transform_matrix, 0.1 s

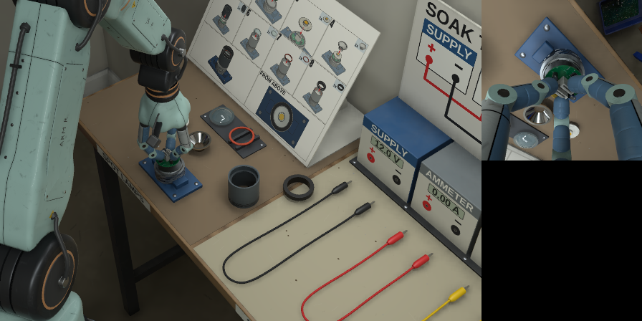R 414 -94 70, 0 -1 -100, 49 87 -1, 13, tips 0 -13 145, 14 8 146, -13 7 146. Base. Camera -595 -373 1169, 67 9 -73, 14 -99 0
matrix: -0.869 0.495 -0.003 0.414 0.495 0.869 -0.006 -0.094 -0.001 -0.007 -1.000 0.070; gripper: 0.013; thumb: 0.000 -0.013 0.145; index: 0.014 0.008 0.146; middle: -0.013 0.007 0.146
base: 0.000 0.000 0.000

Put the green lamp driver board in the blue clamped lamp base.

matrix: -0.864 0.504 0.001 0.414 0.504 0.864 -0.004 -0.095 -0.003 -0.003 -1.000 0.063; gripper: 0.000; thumb: 0.000 -0.008 0.143; index: 0.002 0.003 0.140; middle: -0.001 0.005 0.140
